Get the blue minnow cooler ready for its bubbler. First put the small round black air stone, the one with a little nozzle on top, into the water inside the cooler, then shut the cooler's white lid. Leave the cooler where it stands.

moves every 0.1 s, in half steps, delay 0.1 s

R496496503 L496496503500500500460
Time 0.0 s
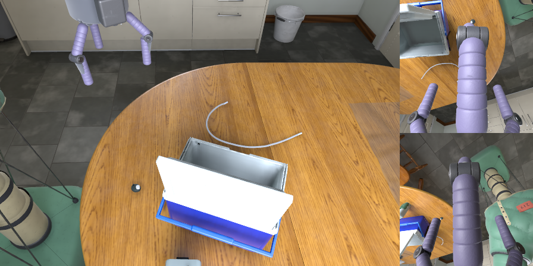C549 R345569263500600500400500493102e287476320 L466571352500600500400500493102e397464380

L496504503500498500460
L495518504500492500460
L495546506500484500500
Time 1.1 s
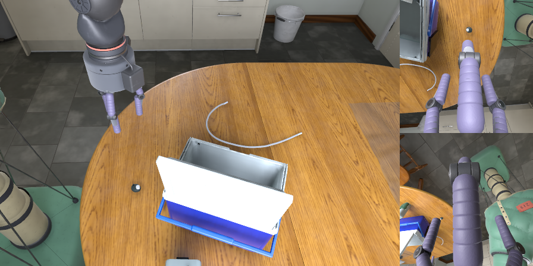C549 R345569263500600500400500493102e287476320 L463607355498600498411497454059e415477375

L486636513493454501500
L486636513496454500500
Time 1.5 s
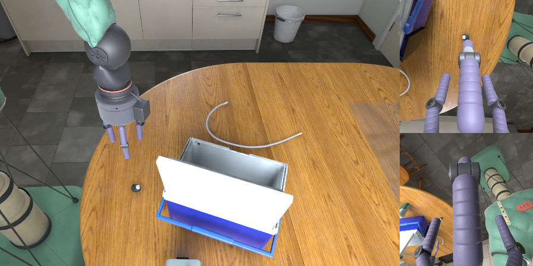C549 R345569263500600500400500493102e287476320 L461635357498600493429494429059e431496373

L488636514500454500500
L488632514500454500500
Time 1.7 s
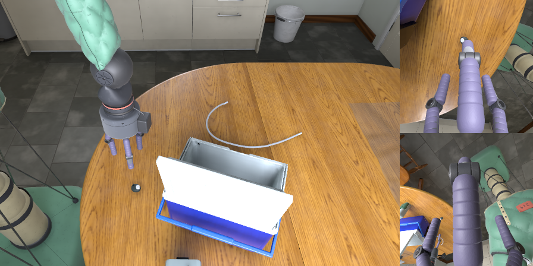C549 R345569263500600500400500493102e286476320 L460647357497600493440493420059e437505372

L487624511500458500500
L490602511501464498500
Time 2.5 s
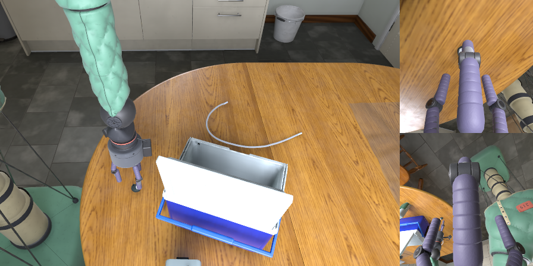C549 R345569263500600500400500493102e286476320 L459672360499600493465493407059e444525371

hold
hold
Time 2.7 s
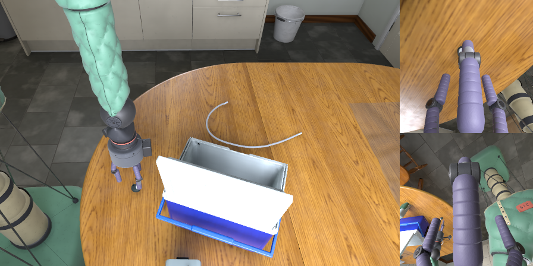C549 R345569263500600500400500493102e286476320 L458672359499600493465493407059e444525371

hold
L498496504
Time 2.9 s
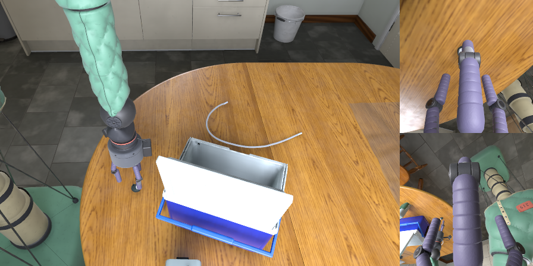C549 R345569263500600500400500493102e287476320 L459672359499600493465493407059e444525371

L498494504
hold
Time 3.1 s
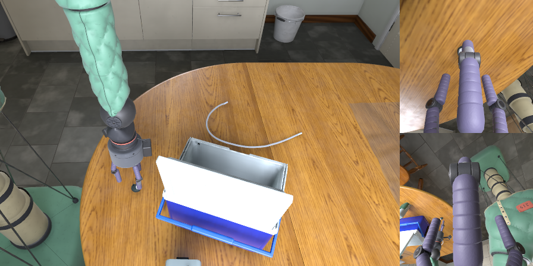C549 R345569263500600500400500493102e287476320 L459672359499600493465493407059e444525371

hold
hold
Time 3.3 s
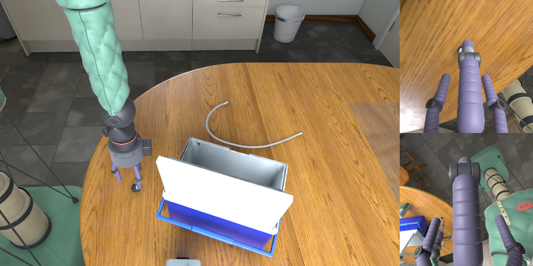C549 R345569263500600500400500493102e287476320 L459671360499600493465493407059e444525371

L498506504
L498516504
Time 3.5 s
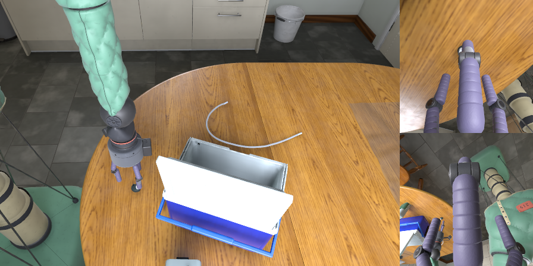C549 R345569263500600500400500493102e287476320 L459671360499600493465493407059e444525371

L498534504
L501548503
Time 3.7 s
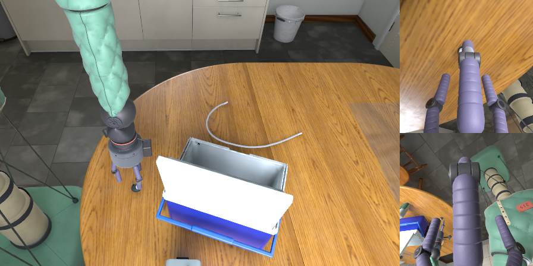C549 R345569263500600500400500493102e287476320 L459673360499600493465493406059e445527371

L499554502
L501548503
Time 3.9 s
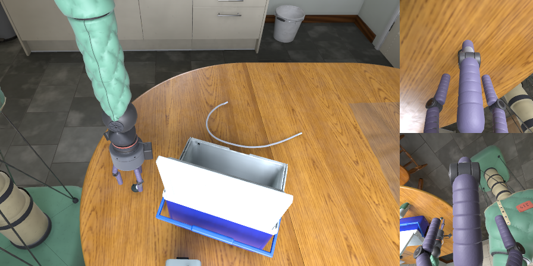C549 R345569263500600500400500493102e287476320 L459677360499600493465493407059e445530371

L499534502501500498500
L498520504
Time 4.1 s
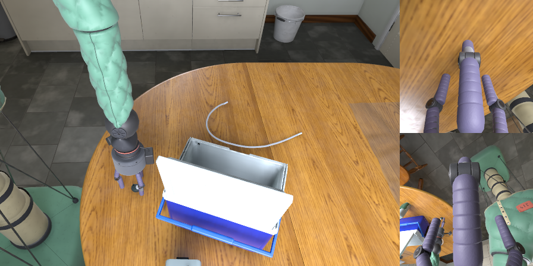C549 R345569263500600500400500493102e286476320 L459683360499600493465493406059e446536371

hold
hold
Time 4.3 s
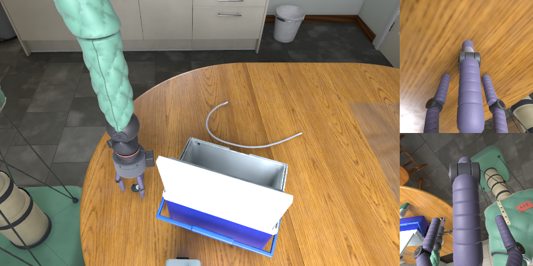C549 R345569263500600500400500493102e286476320 L459684360499600494465494406059e447537371

hold
L499498502500500500460
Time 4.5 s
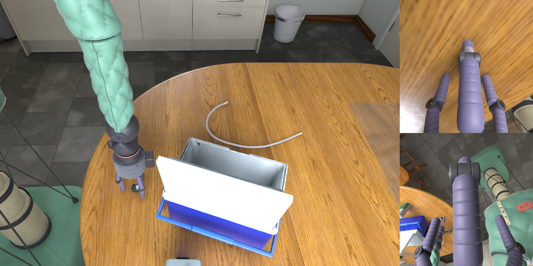C549 R345569263500600500400500493102e286476320 L459685360500600494465494407059e447537371

L499498502500500500460
L499498502500500500460
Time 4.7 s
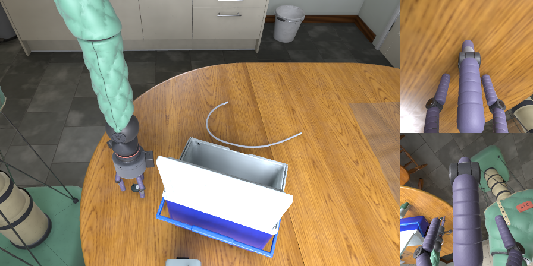C549 R345569263500600500400500493102e286476320 L459685360500600494465494407059e447537371

hold
L496498498499500502460
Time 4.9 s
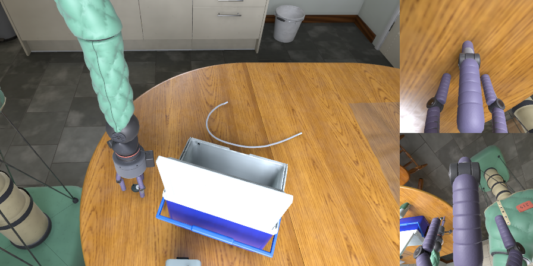C549 R345569263500600500400500493102e287476320 L459684360500600494465494407052e448537371

L496500494499500502465
hold
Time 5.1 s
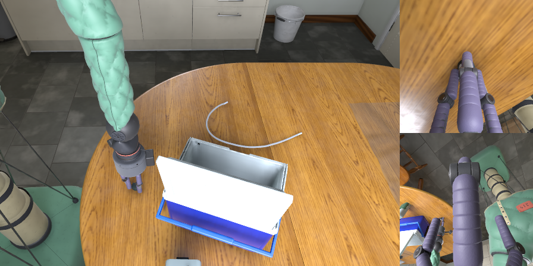C549 R345569263500600500400500493102e287476320 L459684361499600494465494406024e448537371

hold
L499498497
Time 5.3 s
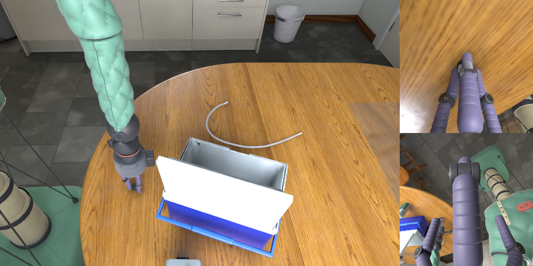C549 R345569263500600500400500493102e287476320 L459684360499600494465494406023e448537371

L499490497
L499480497
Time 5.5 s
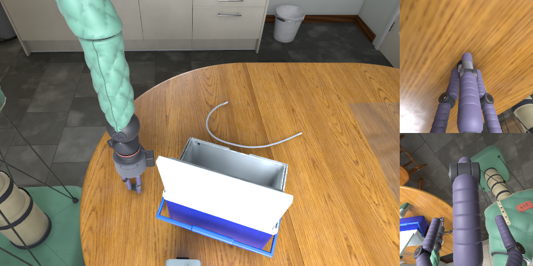C549 R345569263500600500400500493102e287476320 L459684360499600494465494407023e448537371

L503458499
L507436499499500497500
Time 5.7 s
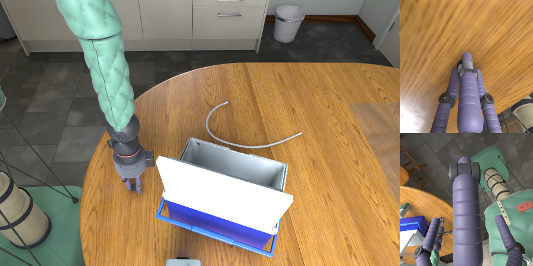C549 R345569263500600500400500493102e286476320 L459683360499600494465494407023e447534371

L514412498499498497500
L525394495
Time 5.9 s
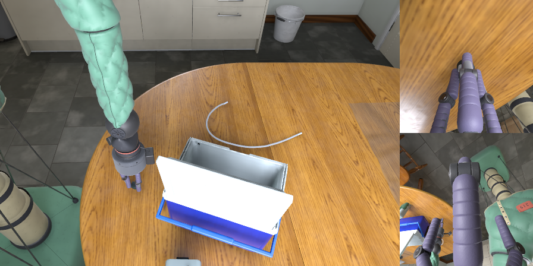C549 R345569263500600500400500493102e286476320 L460679360499600494465494406023e447532371

L536382491498496499500
L544376489496496498500
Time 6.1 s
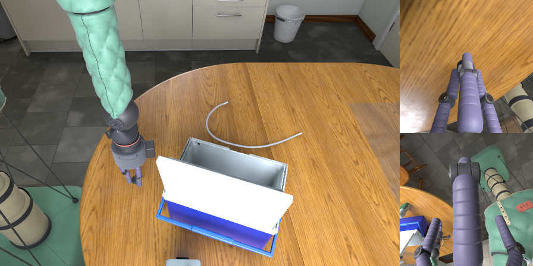C549 R345569263500600500400500493102e286476320 L462668359501600493466494406023e444519371

L549374487496496498500
L550374485499496497500
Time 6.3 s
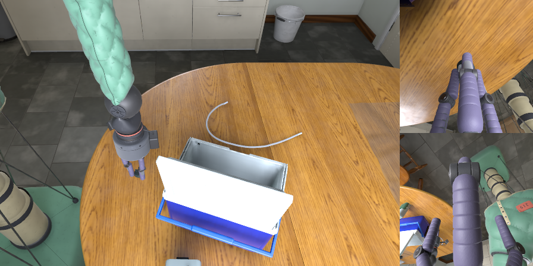C549 R345569263500600500400500493102e287476320 L466657358501600493467493406023e441511372

L555376485499496497500
L557384485501496498500
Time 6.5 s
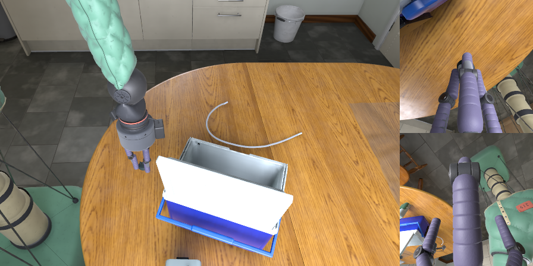C549 R345569263500600500400500493102e287476320 L471647356502600492468494405023e437503372

L568402481501496498500
L580424476502496496500
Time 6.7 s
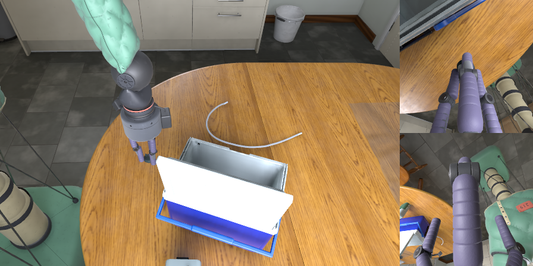C549 R345569263500600500400500493102e287476320 L476637355503600493469494405023e435498372

L598454472
L610478466502498496500
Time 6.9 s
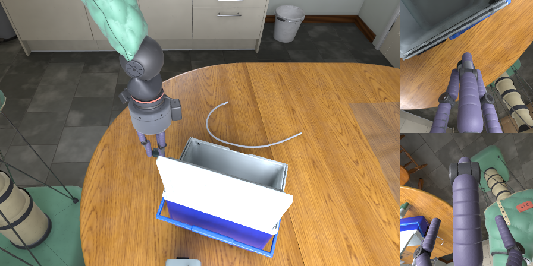C549 R345569263500600500400500493102e287476320 L483631353504600493470495405023e435497371

L620496463502498496500
L624504460
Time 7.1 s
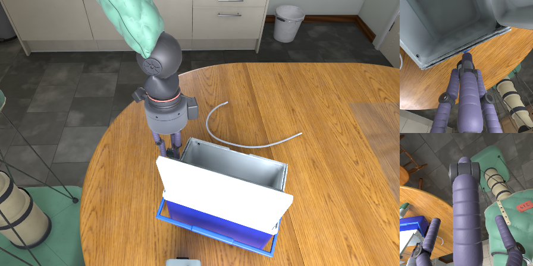C549 R345569263500600500400500493102e287476320 L494630350505600494471495404023e439502369

L625508458500498496500
L622508459500498496500
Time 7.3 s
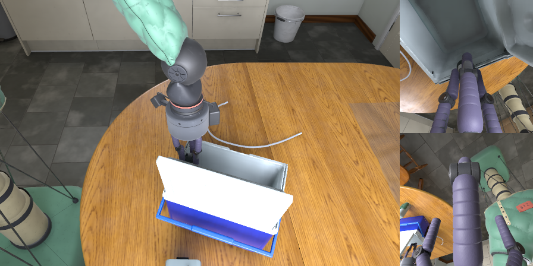C549 R345569263500600500400500493102e286476320 L505631346505600495471496404023e444509367

L609506464500498496500
L592506471500498496500
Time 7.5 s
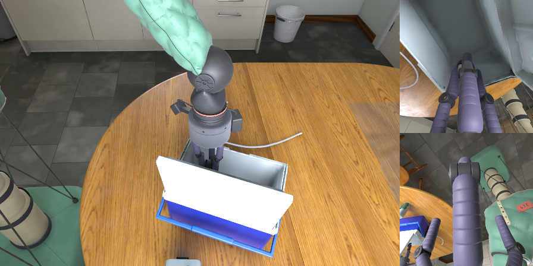C549 R345569263500600500400500493102e286476320 L513631344506600495472496404023e446513366

L565504479
L542500488
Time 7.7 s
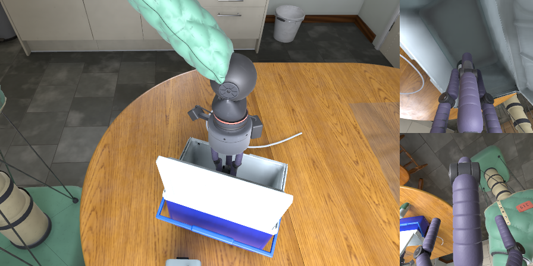C549 R345569263500600500400500493102e286476320 L522632341506600495472497404023e449520364

L521496495
hold
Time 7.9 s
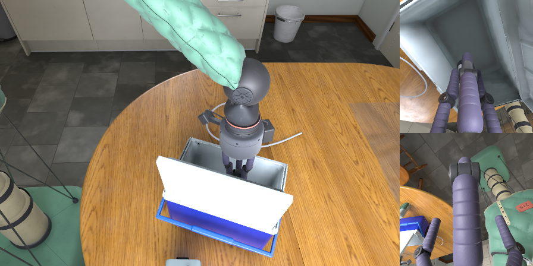C549 R345569263500600500400500493102e286476320 L526633339507600495473497404023e450525363

hold
L499496502
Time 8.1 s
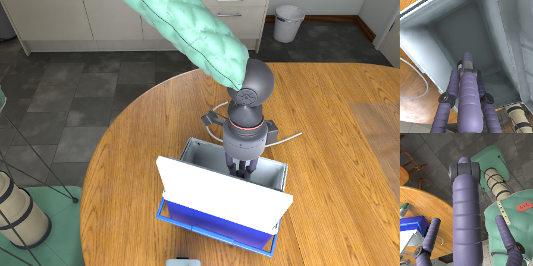C549 R345569263500600500400500493102e286476320 L528633339507600495473497404023e451526363

hold
hold
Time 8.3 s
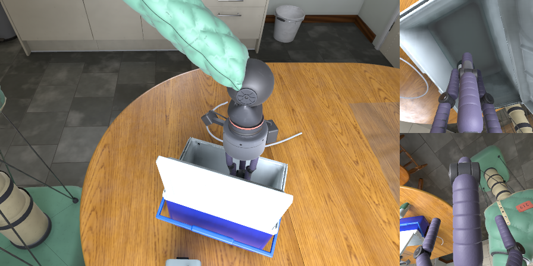C549 R345569263500600500400500493102e286476320 L528633339507600495473497404023e451526363

L498508504
L496524503
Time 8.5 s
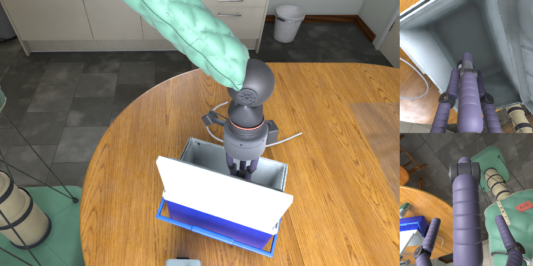C549 R345569263500600500400500493102e286476320 L528633339507600495473497404023e451526363

L497554501
L497580501
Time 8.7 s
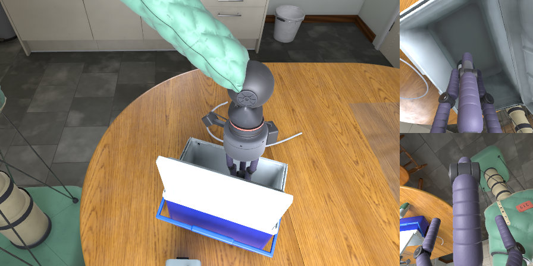C549 R345569263500600500400500493102e286476320 L528636339507600495473497404023e452529362

L497598501
L497606501
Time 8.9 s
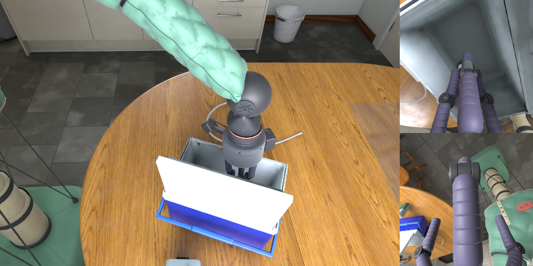C549 R345569263500600500400500493102e286476320 L528641339507600495473497404023e452532362

L496610498499498497500
L496610498
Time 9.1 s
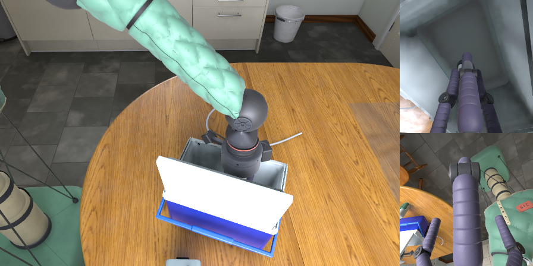C549 R345569263500600500400500493102e286476320 L528650339507600495473497404023e453540361

L496604498
L497594501
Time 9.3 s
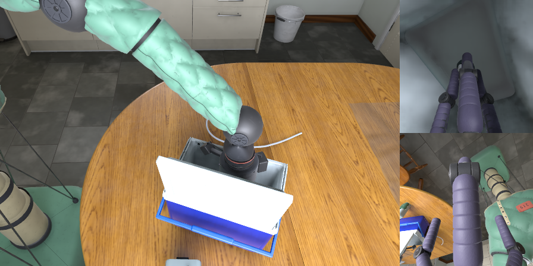C549 R345569263500600500400500493102e286476320 L528663339507600495473497404023e454554361

L497576501
L497558501
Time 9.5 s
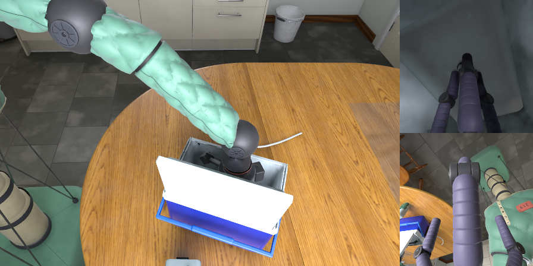C549 R345569263500600500400500493102e286476320 L528669338507600495473497404023e453559360

L497536501
L496522500500500500519
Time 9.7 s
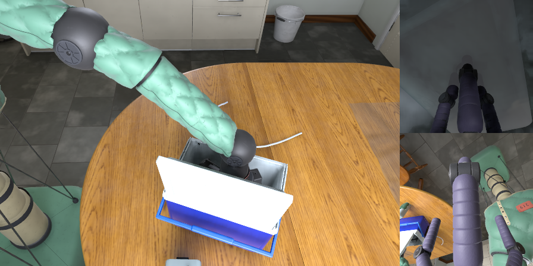C549 R345569263500600500400500493102e286476320 L528676338507600495473497404023e452566360

L497508501
hold
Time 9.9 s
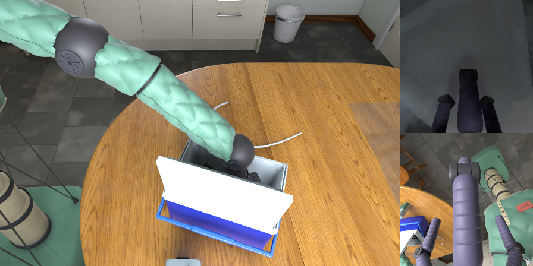C549 R345569263500600500400500493102e286476320 L528679338507600495473497404023e452570360

hold
hold
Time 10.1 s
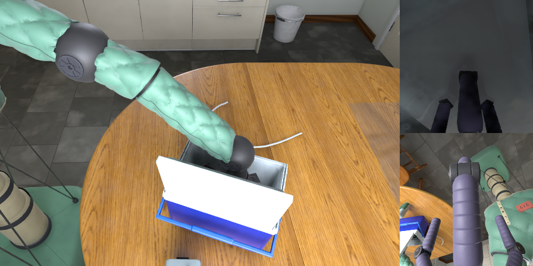C549 R345569263500600500400500493102e286476320 L528679338507600495473497404030e451571360

hold
hold
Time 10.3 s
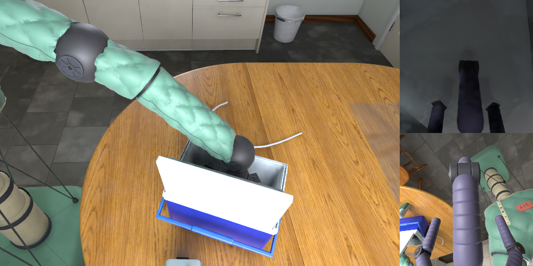C549 R345569263500600500400500493102e286476320 L528679338507600495473497404042e451571360

hold
hold
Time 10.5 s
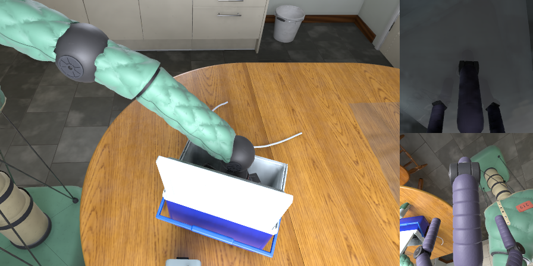C549 R345569263500600500400500493102e286476320 L528679338507600495473497404042e451571360

hold
hold
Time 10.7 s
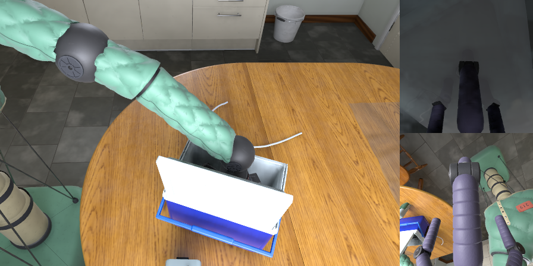C549 R345569263500600500400500493102e286476320 L528679338507600495473497404042e451571360

L494494504
hold
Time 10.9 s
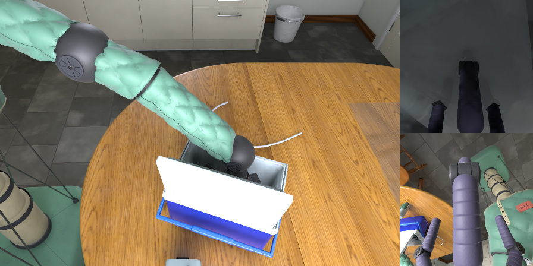C549 R345569263500600500400500493102e286476320 L528679338507600495473497404042e451571360

L495494502
hold
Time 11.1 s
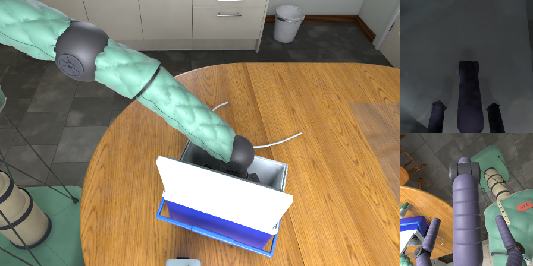C549 R345569263500600500400500493102e286476320 L528679338507600495473497404042e452570360

hold
L496482503
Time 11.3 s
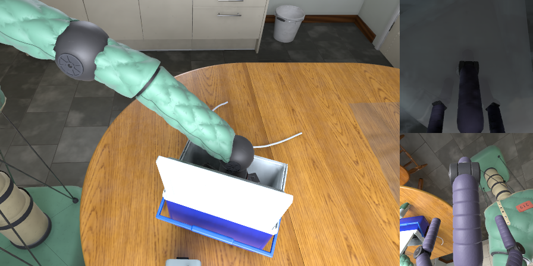C549 R345569263500600500400500493102e286476320 L528679338507600495473497404042e452570360

L496466503
L496436503
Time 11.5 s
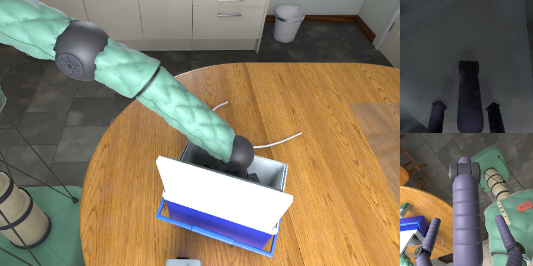C549 R345569263500600500400500493102e286476320 L528678338507600495473497404042e452567360

L495412502
L498386504
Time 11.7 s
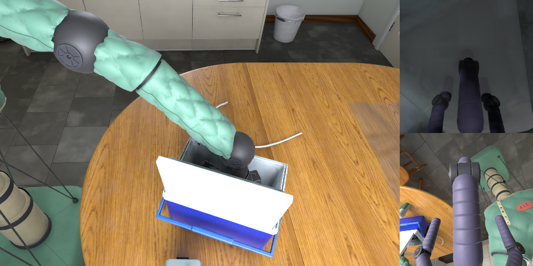C549 R345569263500600500400500493102e286476320 L528675338507600495473497404042e453564360

L496372503
L494366504
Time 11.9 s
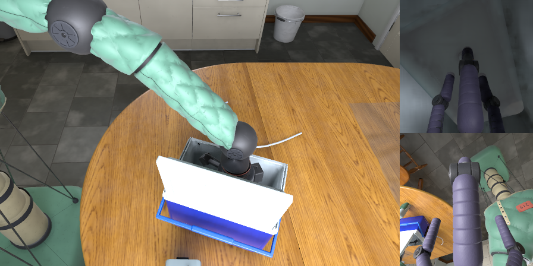C549 R345569263500600500400500493102e286476320 L528663338508600495473497404042e453548361

L490364502497502501519
L480366499491502500500
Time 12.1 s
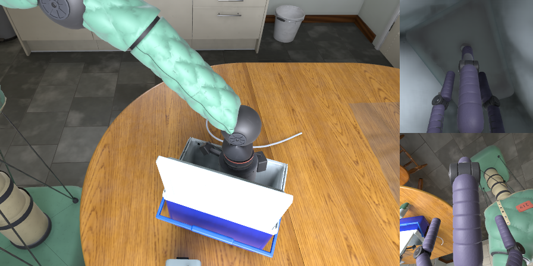C549 R345569263500600500400500493102e286476320 L528655338508600495473497404042e453543361

L469368495486502502500
L457370491481502502500
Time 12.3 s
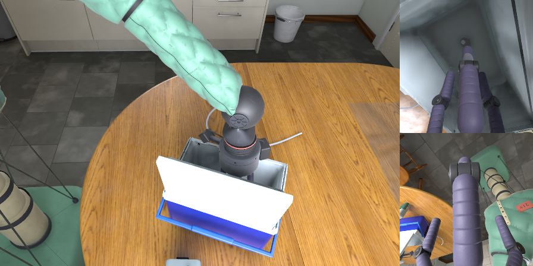C549 R345569263500600500400500493102e286476320 L526641338509599492472495404046e451526363

L452372489479502502500
L447372489476504503500
